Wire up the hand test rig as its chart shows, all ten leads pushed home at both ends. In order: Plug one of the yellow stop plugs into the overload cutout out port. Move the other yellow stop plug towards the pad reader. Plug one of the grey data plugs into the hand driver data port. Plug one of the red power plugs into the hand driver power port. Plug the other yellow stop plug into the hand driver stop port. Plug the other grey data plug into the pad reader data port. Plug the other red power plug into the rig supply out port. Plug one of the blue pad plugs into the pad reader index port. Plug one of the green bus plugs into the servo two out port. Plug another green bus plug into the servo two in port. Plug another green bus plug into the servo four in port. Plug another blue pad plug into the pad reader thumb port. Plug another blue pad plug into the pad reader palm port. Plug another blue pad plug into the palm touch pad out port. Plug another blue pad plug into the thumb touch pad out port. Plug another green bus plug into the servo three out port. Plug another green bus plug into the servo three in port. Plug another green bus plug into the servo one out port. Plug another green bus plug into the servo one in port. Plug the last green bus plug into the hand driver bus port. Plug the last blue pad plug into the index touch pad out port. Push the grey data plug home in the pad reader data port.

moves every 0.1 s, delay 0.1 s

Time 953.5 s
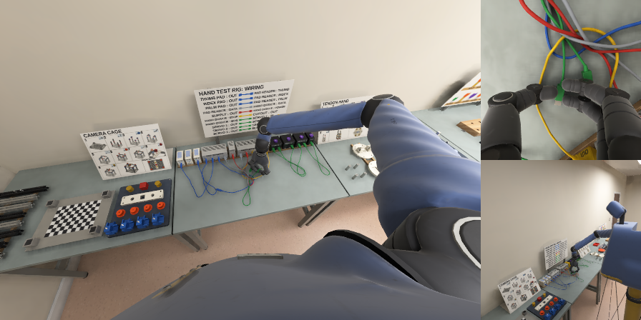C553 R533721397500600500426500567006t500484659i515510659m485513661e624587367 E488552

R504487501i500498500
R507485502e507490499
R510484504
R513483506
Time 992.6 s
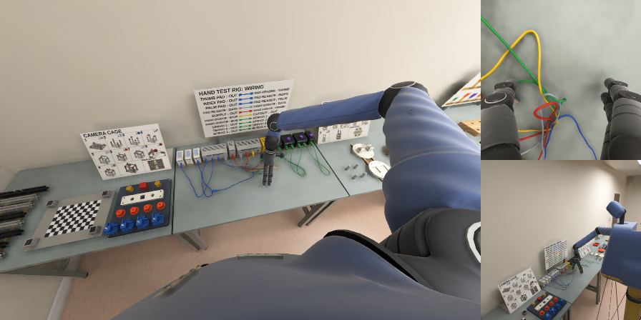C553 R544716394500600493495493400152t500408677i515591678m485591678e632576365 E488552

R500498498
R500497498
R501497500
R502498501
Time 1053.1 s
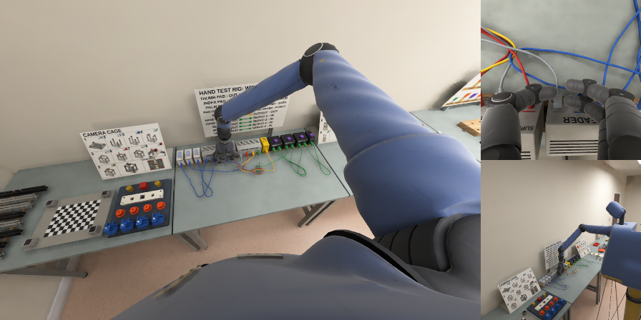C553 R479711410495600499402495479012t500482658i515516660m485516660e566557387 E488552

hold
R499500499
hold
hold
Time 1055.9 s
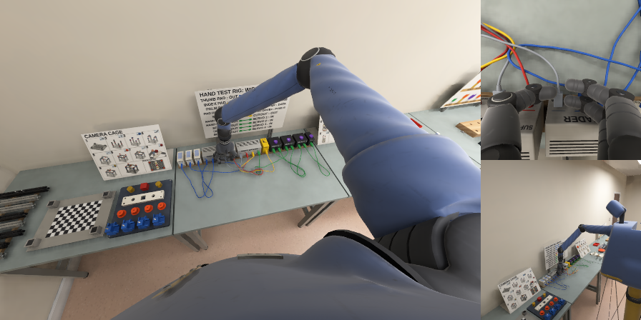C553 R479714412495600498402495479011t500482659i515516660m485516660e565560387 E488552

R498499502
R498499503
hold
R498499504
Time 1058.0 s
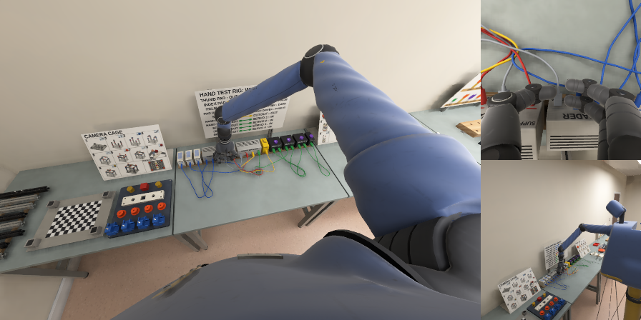C553 R479710410495600499402495479012t500482659i515516660m485517660e566558387 E488552

R501482492m500503500
R501474488t500496500i500504501m500503500
R501471483t500495500i500505500m500506500
R499467480t500497500i500503500m500504500e506479499
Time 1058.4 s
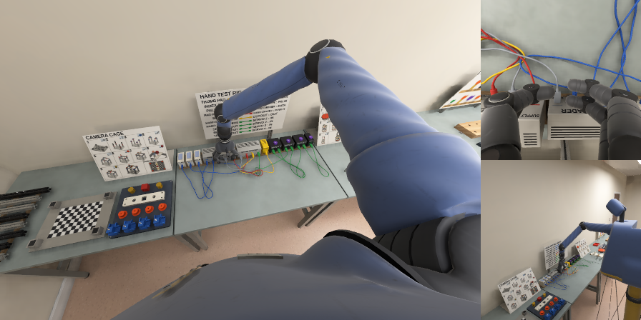C553 R480704406495600499402495479020t500478659i515520660m485520660e569555387 E488552

R495472474500500499500t500489502i500510500m500511500
R490477470t500497500i500503500m500503500
R488481464t500491500i500510500m500509500
R486479464500500499500t500499499i500502500m500501500e490488499
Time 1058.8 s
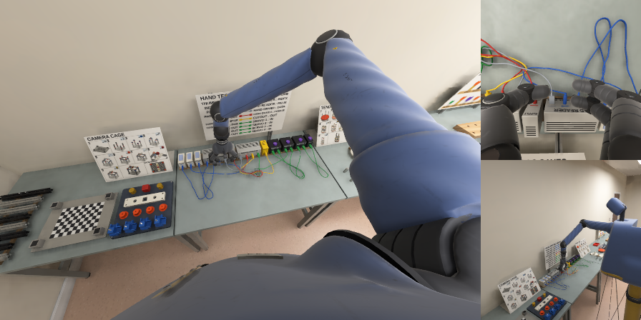C553 R477695395495600499402495479034t500471659i515527660m485528660e571549387 E488552

R486480464500500498500t500492503i500509505m500509505
R486480463t500497503i500502500m500502500
R486479465500500499500t500494504i500509508m500509508
R486482465500500499500t500495505i500506506m500506506e484490499
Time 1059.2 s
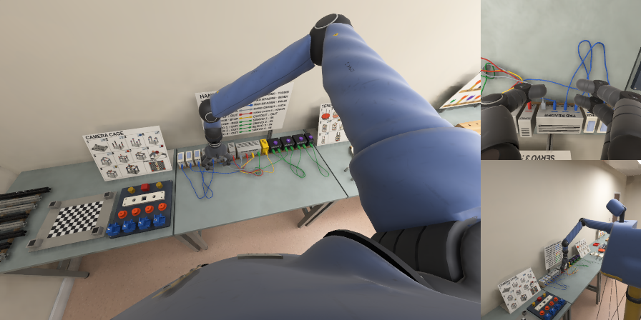C553 R472684379497600500402497479047t500464662i515534662m485534662e567541387 E488552

R486481465t500486514i500507512m500508512
R486480466500500498500t500494507i500502502m500502502
R486481466t500492508i500507507m500508507
R487483466t500499501i500502502m500502502e481491498
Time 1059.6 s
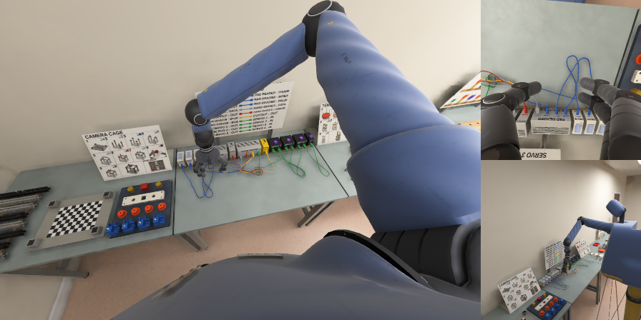C553 R465674362498600501402499479068t500453674i515543673m485544673e557534386 E488552

R489484468500500499500t500496503i500509505m500509505
R490486472t500486502i500516503m500516503
R492491480t500477501i500521502m500523502
R495494489t500471500i500526500m500525500
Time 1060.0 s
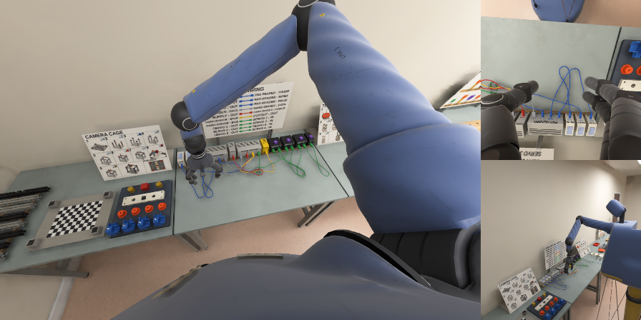C553 R462669352499600501402499479092t500443677i515557678m485557678e551531386 E488552

Rt500473499i500522500m500521500
R499498497t500482501i500518501m500516501
Rt500490500i500509501
Rt500496500i500508500m500508500
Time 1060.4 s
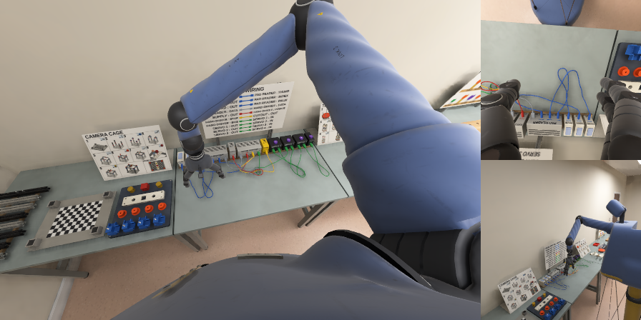C553 R461668350499600501402499479151t500411677i515585679m485584679e549530385 E488552

R499499499t500497499i500505499m500505499
Rt500499499
hold
hold
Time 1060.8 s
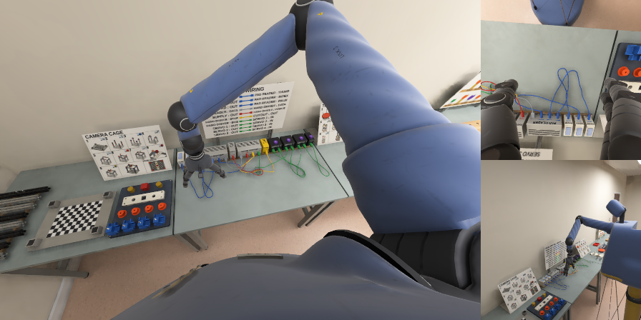C553 R461668350499600501402499479152t500408677i515590678m485590678e549530385 E488552

hold
hold
hold
hold
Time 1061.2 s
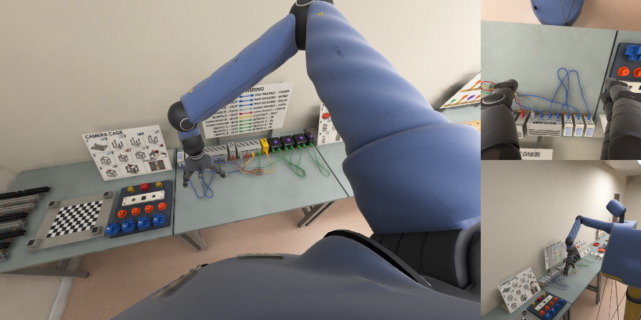C553 R461668350499600501402499479152t500408676i515590678m485590678e549530385 E488552

hold
hold
hold
hold
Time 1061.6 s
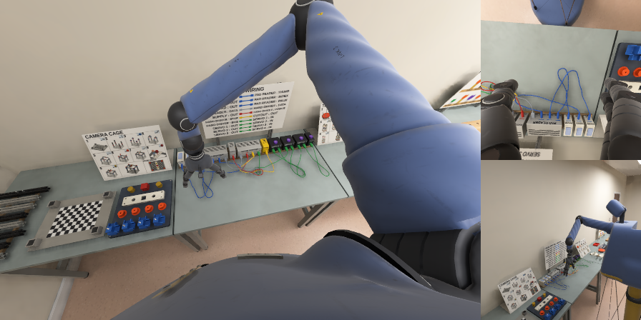C553 R461668350499600501402499479152t500408676i515590678m485590678e549530385 E488552

done
